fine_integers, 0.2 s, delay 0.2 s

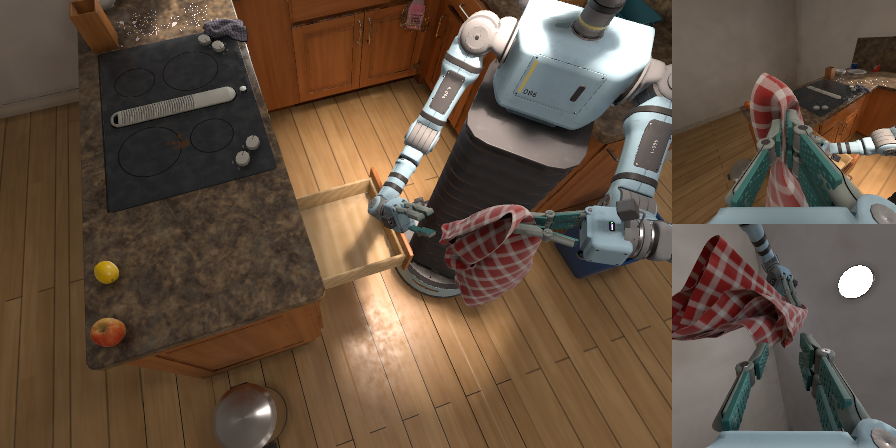R 483 -145 1187, 36 57 74, -40 -63 67, 40. L 526 6 1396, 17 -95 -26, -99 -16 -7, 3. Camera 923 -159 1970, -39 -20 -90, -45 89 0
48299,-14525,118669,2681,9344,24320,3952,52618,634,139565,15133,-13604,12264,334

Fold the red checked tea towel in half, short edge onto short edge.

50298,-13992,120771,2626,8239,23917,2952,52600,638,139582,15124,-13610,12271,0
